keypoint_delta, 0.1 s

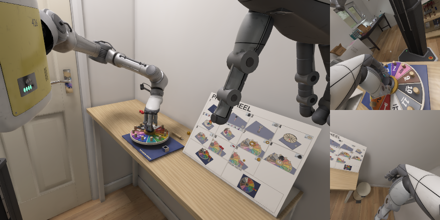R 123 80 214, 0 100 0, 99 0 16, 104, tips 9 -10 133, 25 112 135, 7 113 135, -11 113 131. L -51 439 867, 0 100 0, 17 0 99, 23, tips 15 -31 134, 26 -68 136, 7 -72 135, -11 -46 62. Base. Camera 519, 2 38 93, 100 -5 0

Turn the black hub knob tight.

R500500500500500500500500500 L500500499509500480490500520t501484495i498508497m500508497r500499499 B500500500
